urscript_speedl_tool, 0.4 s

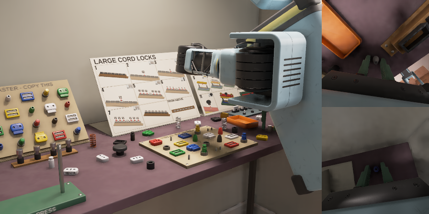R 485 373 1834, -30 87 39, 80 0 61, 30. L 397 378 1215, 0 100 0, 92 0 -38, 30. Base. Camera 397, 0 24 97, 100 0 0

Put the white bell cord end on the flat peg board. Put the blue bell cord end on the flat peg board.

speedl(in_tool([-0.005, -0.003, 0.010, 0.00, 0.00, 0.00]), a=5) # right
rq_move(186) # right
speedl(in_tool([0.000, -0.001, 0.010, 0.00, 0.00, 0.00]), a=5) # left
rq_move(186) # left
set_base([0.000, 0.000, 0.000])
